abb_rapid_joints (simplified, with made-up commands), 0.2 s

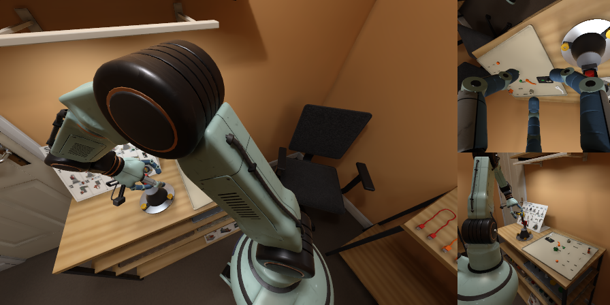R joints -26 22 99 -24 72 27, 424 108 1064, -8 -42 -90, 98 14 -16, 52, tips 0 -33 147, 30 17 146, -29 17 147. Torso joints 302. Base. Head -48 48. Camera 23 151 1553, 45 -50 -74, -74 -67 0
MoveAbsJ [-25.8,22.3,98.6,-24.0,71.7,27.0], v10, fine, tool0;
g_MoveTo 52.0;
Set_thumb [0.0,-33.5,146.9];
Set_index [29.8,17.4,146.4];
Set_middle [-29.4,17.2,146.9];
Set_torso [302.3];
Set_base [0.0,0.0,0.0];
Set_head [-48.1,48.1];

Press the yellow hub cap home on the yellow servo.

MoveAbsJ [-24.6,21.2,97.2,-19.4,70.2,30.7], v100, fine, tool0;
g_MoveTo 51.8;
Set_thumb [0.0,-33.6,146.9];
Set_middle [-29.4,17.4,146.9];
